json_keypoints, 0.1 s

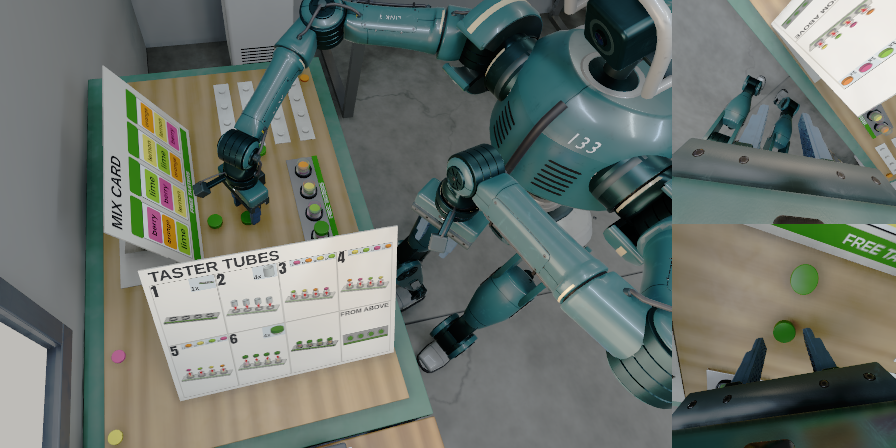R 542 -291 58, 0 0 -100, 19 -98 0, 51. L 324 30 244, 0 0 -100, 31 -95 0, 42. Base. Camera 721 231 945, -32 -39 -86, -85 52 9
{"right": {"points": [541.9, -291.3, 177.8, 535.8, -256.4, 57.8, 549.1, -325.6, 57.7]}, "left": {"points": [323.9, 29.5, 363.8, 333.9, 0.4, 243.9, 314.7, 58.8, 243.8]}, "base": [0.0, 0.0, 0.000]}

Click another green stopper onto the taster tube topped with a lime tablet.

{"right": {"points": [541.6, -292.3, 157.8, 535.7, -257.4, 37.8, 548.8, -326.6, 37.7]}, "left": {"points": [324.2, 29.4, 363.6, 334.2, 0.3, 243.6, 315.0, 58.7, 243.6]}}
